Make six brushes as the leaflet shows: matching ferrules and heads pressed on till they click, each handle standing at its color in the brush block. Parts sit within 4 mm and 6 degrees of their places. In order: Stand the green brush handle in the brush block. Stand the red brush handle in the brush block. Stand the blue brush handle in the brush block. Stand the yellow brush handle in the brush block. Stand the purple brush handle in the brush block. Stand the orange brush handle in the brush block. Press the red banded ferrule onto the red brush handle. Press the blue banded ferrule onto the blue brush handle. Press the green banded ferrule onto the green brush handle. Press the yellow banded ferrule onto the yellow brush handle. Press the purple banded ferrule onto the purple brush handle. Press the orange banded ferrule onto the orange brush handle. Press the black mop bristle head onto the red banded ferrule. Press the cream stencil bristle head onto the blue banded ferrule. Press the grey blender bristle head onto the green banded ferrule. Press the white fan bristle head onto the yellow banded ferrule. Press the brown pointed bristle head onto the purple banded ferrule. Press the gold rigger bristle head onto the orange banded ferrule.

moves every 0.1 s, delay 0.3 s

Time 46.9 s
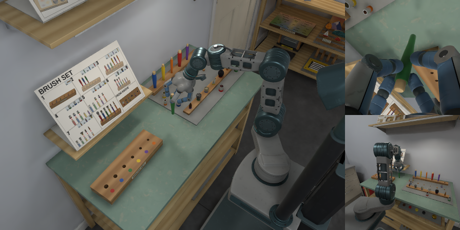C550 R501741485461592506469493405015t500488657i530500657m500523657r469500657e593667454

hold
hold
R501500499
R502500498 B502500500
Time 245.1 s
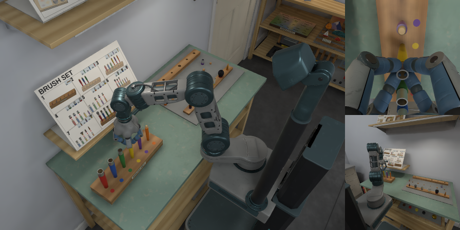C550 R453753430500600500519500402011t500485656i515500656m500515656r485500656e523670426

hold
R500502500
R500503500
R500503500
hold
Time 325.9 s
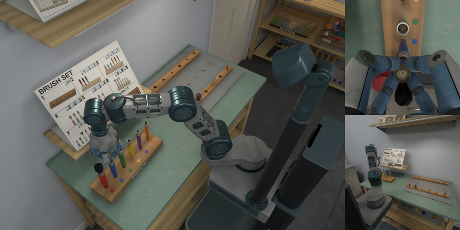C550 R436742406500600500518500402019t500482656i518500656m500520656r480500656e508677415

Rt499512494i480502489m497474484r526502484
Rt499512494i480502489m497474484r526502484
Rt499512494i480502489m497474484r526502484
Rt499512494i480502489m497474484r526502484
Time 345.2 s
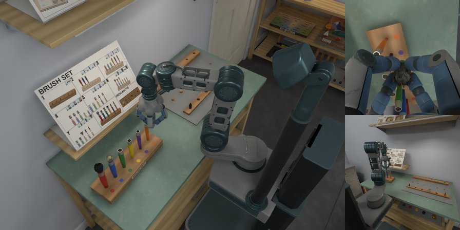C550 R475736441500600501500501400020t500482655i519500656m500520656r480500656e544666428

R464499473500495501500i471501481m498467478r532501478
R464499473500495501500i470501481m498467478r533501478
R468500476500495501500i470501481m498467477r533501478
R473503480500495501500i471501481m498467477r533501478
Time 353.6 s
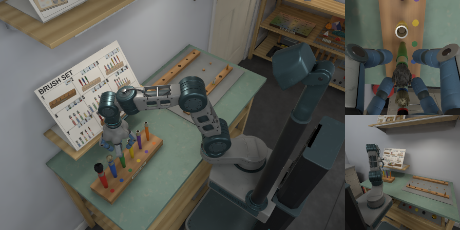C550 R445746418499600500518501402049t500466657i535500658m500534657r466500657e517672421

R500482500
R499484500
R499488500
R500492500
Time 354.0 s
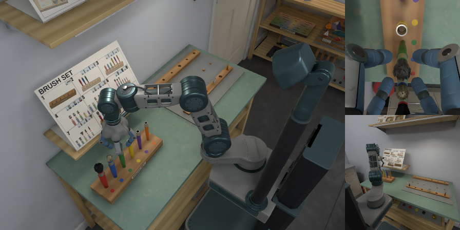C550 R445740418499600500518501402050t500466657i535500658m500534657r466500657e517671421

R501494500
hold
hold
hold
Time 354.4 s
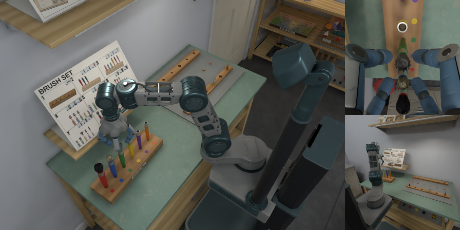C550 R445736418499600500518501402050t500466657i535500658m500534657r466500657e517672421

R503500502
R508500505500501500500
R515500510500503500500
R522500514500505500500
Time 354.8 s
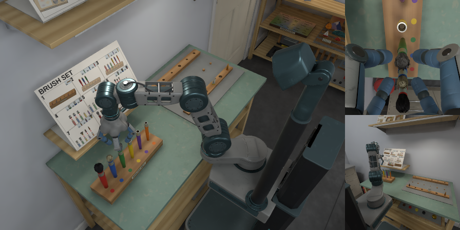C550 R445735419499600500518501402050t500466657i535500658m500534657r466500657e518671422

R530499519500507500500
R535499523500508500500e533492505
R537499526499509499500
R537500527500509499500
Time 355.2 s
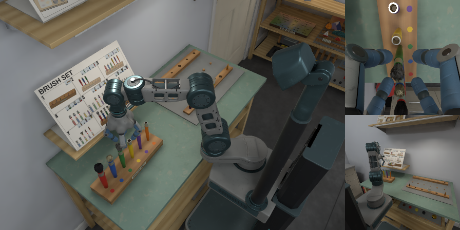C550 R454735424499600500511501401050t500466657i535500658m500534657r466500657e527668424

R535502530500510499500
R534504532500512499500
R532505534500513499500
R531506534500512499500
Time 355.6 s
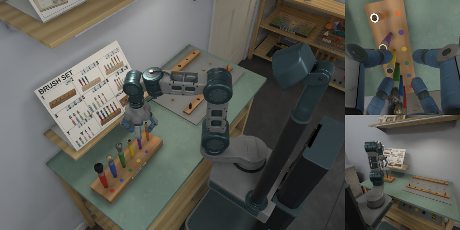C550 R470735436499600500498500400050t500466657i535500658m500534657r466500657e542666427

R531505535500512499500e519501500
R530504535500512499500
R530504535500512500500
R529505536501513500500
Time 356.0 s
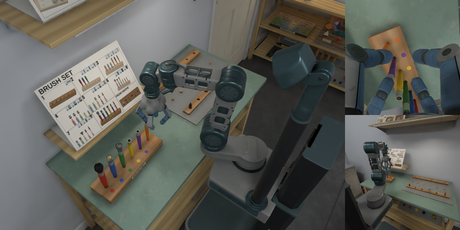C550 R483738451499600500479499402050t500466657i535500658m500534657r466500657e552667428

R529505535501512499500
R528505534500512499500
R529506535500512499500
R530506537500513499500
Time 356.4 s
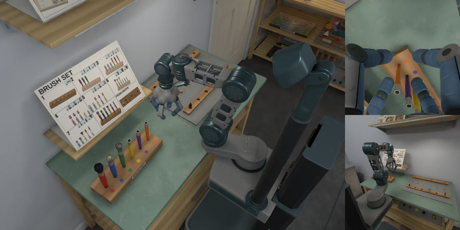C550 R496740466499600500462500408050t500466657i535500658m500534657r466500657e558668429

R530507536501512500500
R529506536501512500500
R529506535500513499500e496499509
R527506536500513499500
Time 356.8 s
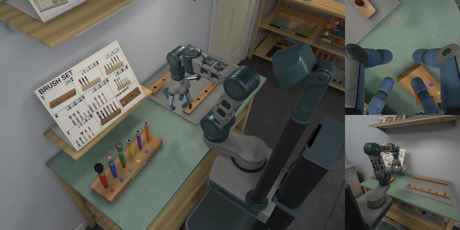C550 R508743482499600500446499416050t500466657i535500658m500534657r466500657e560668432

R525508537501512500500
R525509538501512500500
R525510538500513500500
R524511537500513500500
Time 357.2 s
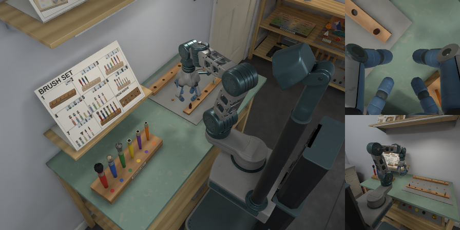C550 R520746497500600500431499428050t500466657i535500658m500534657r466500657e558667437

R525511536501513500500
R525510537501513499500
R524511538501512499500
R523512539501512500500
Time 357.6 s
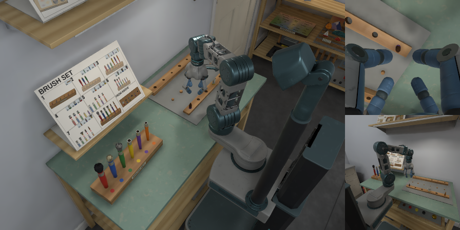C550 R530750513499600499418499442050t500466657i535500658m500534657r466500657e557666449

R524512538501513500500
R524512537501513500500
R523513537500512500500
R523512538501512500500
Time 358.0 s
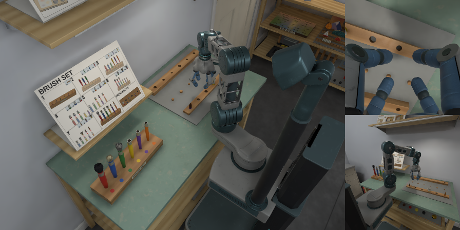C550 R540755530500600500409500458050t500466657i535500658m500534657r466500657e557667464

R524512538501513500500
R524512536501512500500
R522515532501509500500
R518517527501506500500
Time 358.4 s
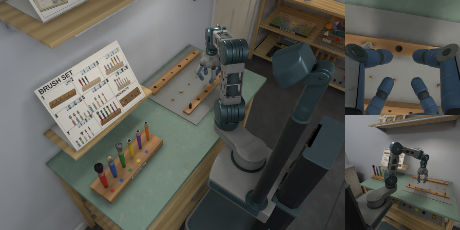C550 R550760546500600500403500476050t500466657i535500658m500534657r466500657e559670479

R513518520
R509516514
R506512509
R503507505
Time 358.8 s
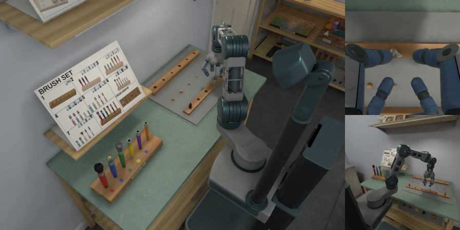C550 R558767558500600500401500486050t500466657i535500658m500534657r466500657e563674492

R501503502
R500501500500500500500
hold
hold
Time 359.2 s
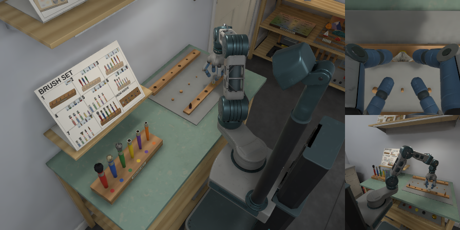C550 R560771561500600500401500485050t500466657i535500658m500534657r466500657e564676495

R500501500
R500503500
R500507499
R500510499
R500514500
R500517501
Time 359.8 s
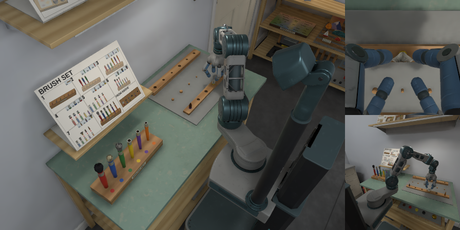C550 R560772561500600500401500486050t500466657i535500658m500534657r466500657e564677496

R501518500
R501516499
R500513499
R500510499
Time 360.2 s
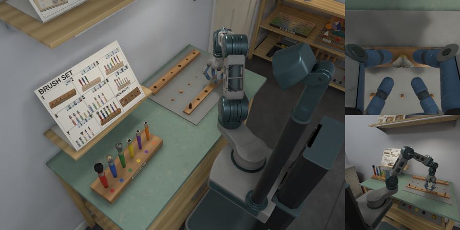C550 R560779561500600500401500486050t500466657i535500658m500534657r466500657e564678498

R500507500
R500505500
hold
hold
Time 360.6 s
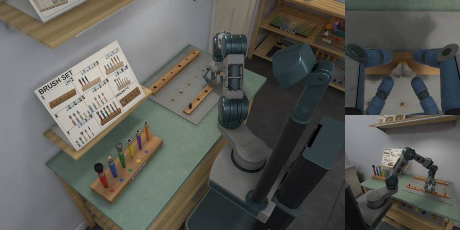C550 R560784560500600500401500486050t500466657i535500658m500534657r466500657e564680500

hold
Rt500511500i488500500m500489500r511500500
hold
Rt500512500i487500500m500489500r512500500
Rt500512500i487500500m500489500r512500500
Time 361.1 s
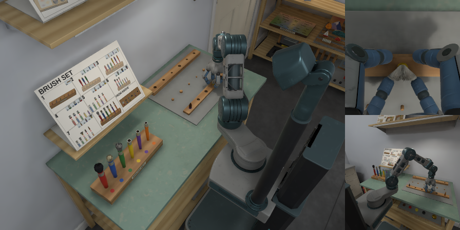C550 R560785560500600500401500486049t500466657i535500658m500534657r466500657e564680500

Rt500511500i488500500m500489500r512500500
Rt500505500i494500500m500490500r505500500
Rt500504498i493500496m500494497r506500497
Rt500512492i480500487m500481488r520500487
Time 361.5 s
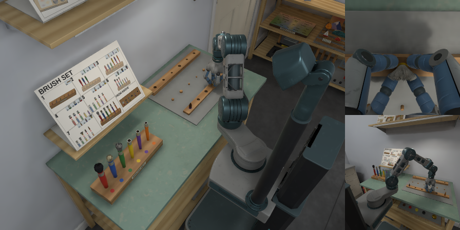C550 R560785560500600500401500486020t500481658i519500658m500521657r480500658e564680500

Rt500520487i469500478m500470479r532500479
Rt500522486i466500476m500466476r534500476
Ri466500476r534500476
hold
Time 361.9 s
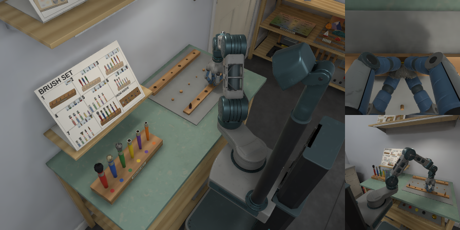C550 R560785560500600500401500486015t500484657i516500657m500518657r482500657e564680500

Rr534500476
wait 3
R500496500
R500491499
R500483499
R499475500
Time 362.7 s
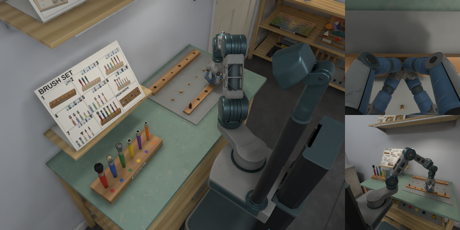C550 R560785560500600500401500486013t500485656i516500657m500518657r483500657e564680500

R498467499
R496463495
R492465488
R487471481t500520488m500466476
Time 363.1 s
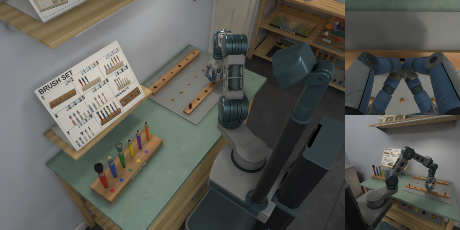C550 R560776560500600500401500486013t500485656i516500657m500518657r483500657e564677496

R481480473e488489471
R477485467
R475486465
R476486465499499500500
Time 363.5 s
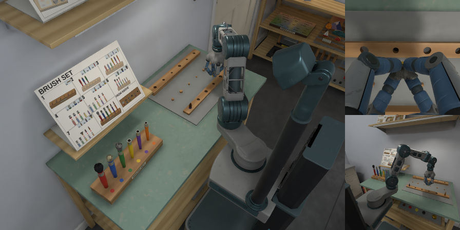C550 R556762554500600501401500486013t500485656i516500657m500518657r483500657e561671485

R476487464
R475487463
R476487463
R476487464
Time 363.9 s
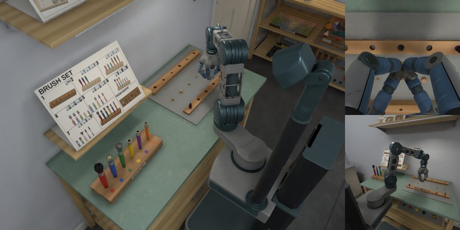C550 R546757539500600500401500485013t500485656i516500657m500518657r483500657e557668469

R476487465
R476487465500499500500
R476488464
R475488464
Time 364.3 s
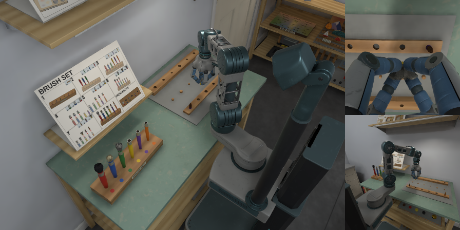C550 R535751523500600501401500485013t500485656i516500657m500518657r483500657e555666455

R473488465
R472488465i467501476m499466475r535501475
R473489465499499500500e496501478
R474490466
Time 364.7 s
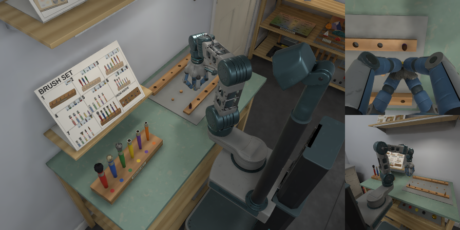C550 R525746508500600501401500484013t500485656i516500657m500518657r483500657e555666442

R473493465
R472495465
R471496465499499500500
R470497465
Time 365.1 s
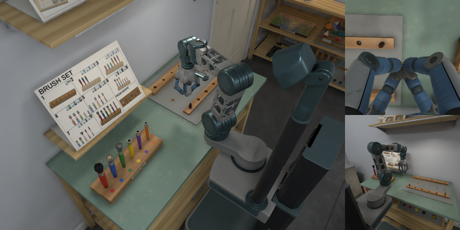C550 R513741493500600501401500483013t500485656i516500657m500518657r483500657e554667432

R470497466
R471497465
R471497465
R472498465
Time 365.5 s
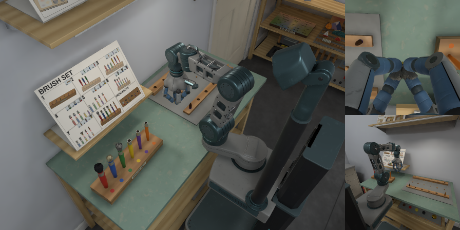C550 R501740477500600501402500483013t500485656i515500657m500518657r483500657e553667428

R472497465500499501500t500519489i467501477m499466476r535501475
R473497465i467501477m499466475r535501475
R473496466
R472496467499499500500
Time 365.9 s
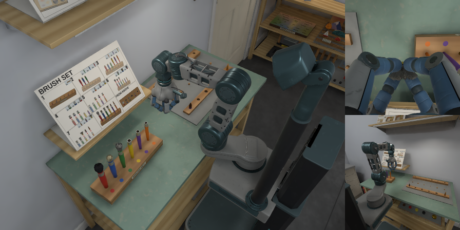C550 R489738462500600501402500482013t500485656i515500657m500517657r483500657e550666425

R470497469
R468498471i467501476m499466475r535501474
R466499473i467501476m499466475r535501474
R464501475i467501477m499466475r535501475
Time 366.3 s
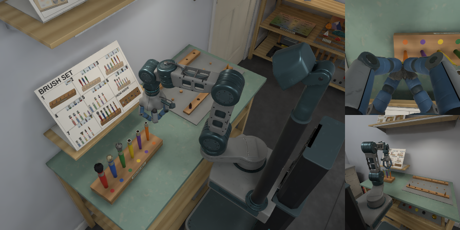C550 R477737447500600500402500481013t500485656i515500657m500517657r483500657e543666423

R465503478i467501477m499466475r535501475
R469505482i467501477m499466475r535501475
R478510488i467501477m499466475r535501475
R487514495i467501477m499466475r535501475
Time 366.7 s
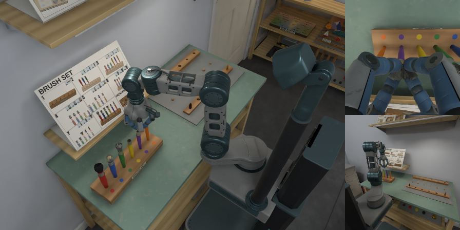C550 R462737436501600500402501481013t500485656i515500657m500517656r483500657e531667422

R494513499i467501476m499466475r535501474
R497509500i467501476m499466475r535501474
Ri467501477m499466475r535501475
Ri467501477m498466475r535501475
